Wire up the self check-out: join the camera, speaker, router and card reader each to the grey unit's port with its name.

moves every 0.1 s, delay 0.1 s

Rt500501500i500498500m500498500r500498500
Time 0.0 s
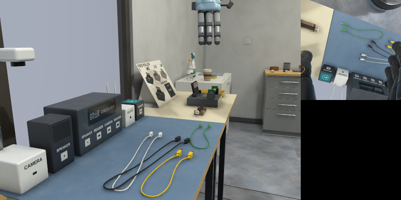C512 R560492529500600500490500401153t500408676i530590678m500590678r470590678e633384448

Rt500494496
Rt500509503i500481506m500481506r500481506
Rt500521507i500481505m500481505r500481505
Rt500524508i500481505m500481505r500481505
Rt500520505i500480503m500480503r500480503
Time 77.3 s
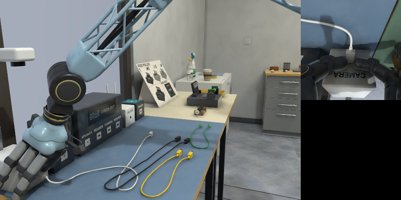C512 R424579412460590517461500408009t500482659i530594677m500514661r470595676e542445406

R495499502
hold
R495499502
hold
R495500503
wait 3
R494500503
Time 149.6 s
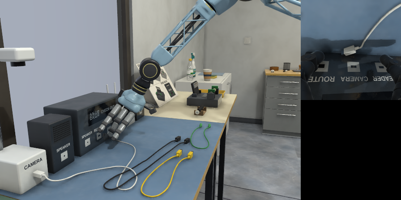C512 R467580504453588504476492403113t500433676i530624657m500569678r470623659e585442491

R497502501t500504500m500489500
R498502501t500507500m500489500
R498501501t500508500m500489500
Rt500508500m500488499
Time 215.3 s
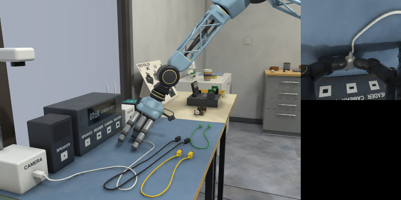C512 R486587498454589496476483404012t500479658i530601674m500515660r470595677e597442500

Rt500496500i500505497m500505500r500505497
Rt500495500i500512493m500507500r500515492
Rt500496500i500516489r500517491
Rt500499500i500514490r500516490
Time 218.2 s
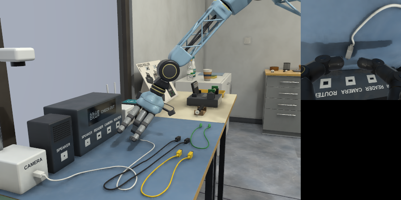C512 R486582498454589496476483404024t500475658i530625657m500522661r470625657e600439500

R498498498500501501500t500492500m500509500
R498497496500502501500t500489500m500511500
R498496494500502501500t500488505m500512505
R497496493500503501500t500488510m500511510
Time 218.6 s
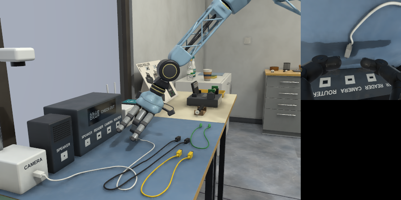C512 R485581497453588497474483405042t500467658i530625657m500532661r470625657e598437497

R497495493500503501500t500489513m500511513
R497495492500503500500t500490513m500511512
R497496492500503500500t500490509m500510508
R497496492500503501500t500489505m500510504
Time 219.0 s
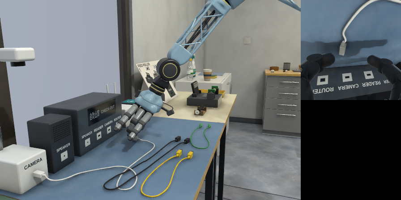C512 R484579494452588498471482406071t500453673i530625657m500547676r470625657e595433492

R497496492500503501500t500489501m500510501
R498496493500503501500t500489499m500510500
R497496493500503501500t500492499
R498496493500503500500
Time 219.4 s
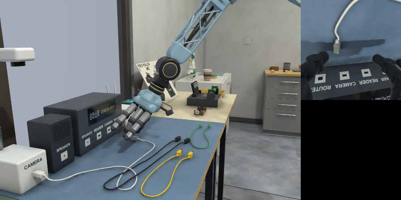C512 R483578491451587500467482407096t500439676i530625657m500559678r470625657e591428485

R498496494500503500500m500502500
R498496495
R498498496500502500500
R499499498500501500500
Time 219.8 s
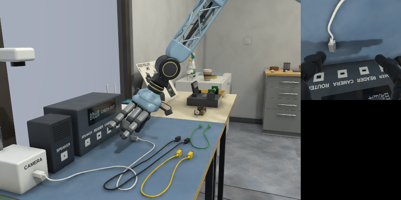C512 R482576489450587502464481409101t500437676i530625657m500561678r470625657e588426480

hold
hold
hold
hold
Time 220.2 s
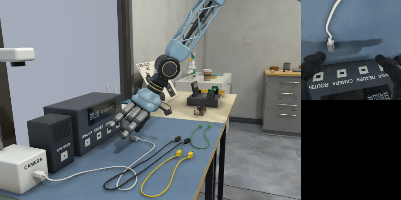C512 R482576489450587502463481409102t500437676i530625657m500561678r470625657e588425480

R500502500
R500503500
R500506499
R500507499
R500508499
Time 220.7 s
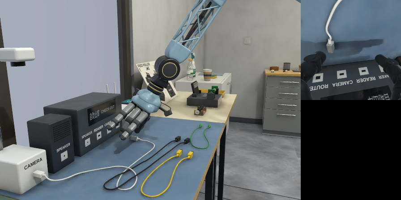C512 R482578488450587502463481409102t500437676i530625657m500561678r470625657e586426480

R500508499
R500507500
R500506500
R499503499
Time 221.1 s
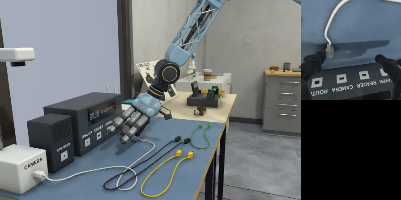C512 R482581488450587502463481409102t500437676i530625657m500561678r470625657e584428479

R499501497
R499499497
R499499497
R499498498
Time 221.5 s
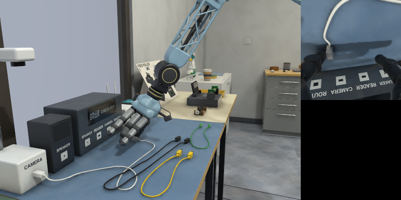C512 R481581487450587502463481409102t500437676i530625657m500561678r470625657e583427478

R499498498
R499497498
R499498498
R499498498
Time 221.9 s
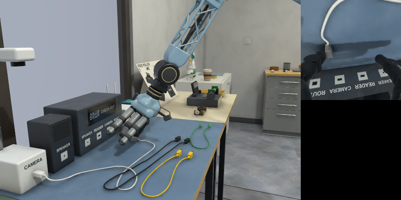C512 R481580486450587502463481409102t500436676i530625657m500561678r470625657e583427477

hold
hold
hold
R500497500t500505500m500496500
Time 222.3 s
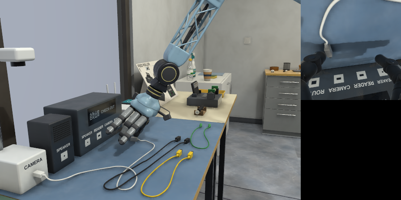C512 R481580486450587502463481409102t500436676i530625657m500561678r470625657e583427477

R500494500t500508500m500493500
R501490501t500511500m500490500
R501490502t500510500m500489500
R502493507501500500500m500488496
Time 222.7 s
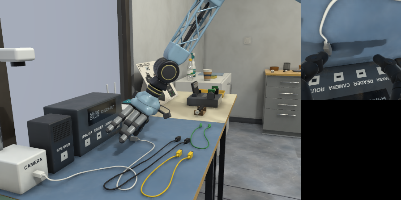C512 R481577486450587502463481409086t500444676i530625657m500554678r470625657e585425478

R502497513503499499500t500505500m500488490
R502499522507497498500t500506496m500489486
R503500531510496496500t500508491m500490486
R504500537511495496500t500510486m500490491
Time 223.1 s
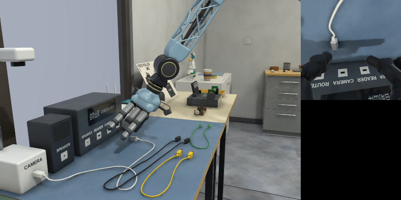C512 R482576493452587507465488407063t500452674i530625657m500538666r470625657e585425477

R504501538510496496500t500511485m500490496
R504500536t500511490m500491499
R504501530503499499500m500495500
R504501528t500505499m500497500
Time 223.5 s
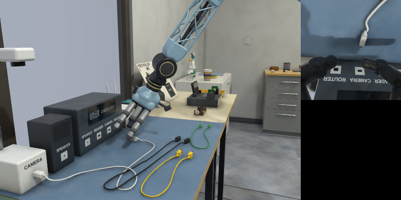C512 R483576506455588514470499405040t500464659i530625657m500527660r470625657e586426479

R504502525t500504500
R503502524t500504501m500499500
R504504523t500504501
R502504522t500505500i500499501m500498499r500499500
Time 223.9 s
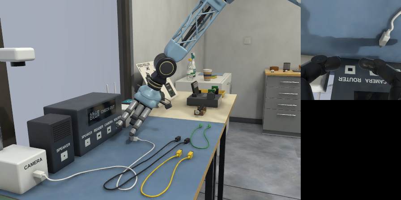C512 R484577518455588514470500405031t500471658i530625657m500525660r470625657e592432490

R502505519t500506499i500495504m500495498r500497503
R503506518t500499500i500500501m500499500r500500499
R502505515t500499500i500501499m500501501r500504496
R502505511t500499500r500503497
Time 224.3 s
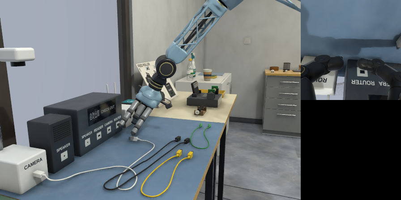C512 R485580526455588514470500405025t500474658i530622659m500522659r470622659e596437496

R501503508
hold
hold
hold
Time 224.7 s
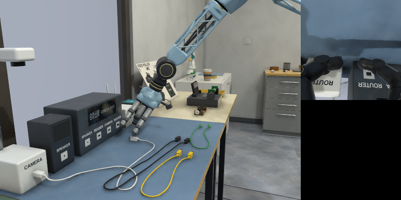C512 R486581529455588514470500405027t500474658i530624657m500524660r470625657e596439497

R500500500
R500501500
R500503500
R500504500
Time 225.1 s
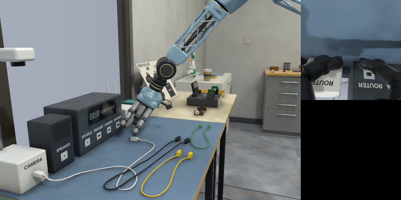C512 R486581529455588514470500405027t500474658i530624657m500524660r470625657e596439497

R500504500
R500504500
R500503500
R500503500
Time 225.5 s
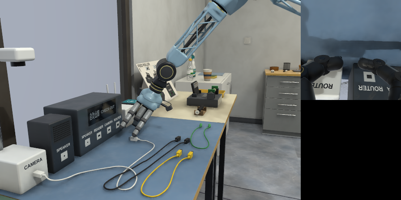C512 R486583529455588514470500405027t500474658i530624657m500524660r470625657e595440497

R500502500
R500502500
hold
hold
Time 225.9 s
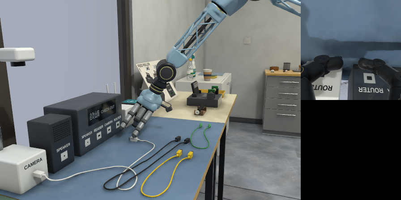C512 R486583529455588514470500405027t500474658i530626656m500524660r470625657e595440497

hold
Ri500499502
R500500499
R499500498i500498502
R499499497
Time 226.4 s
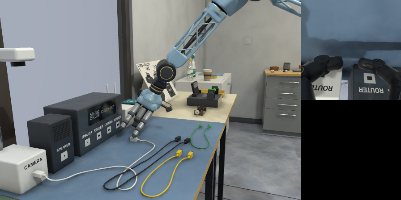C512 R486583528455588514470500405027t500474657i530625656m500524660r470624657e595440498

R499500497i500497503
R499500497i500497503
R498500497
R498500497
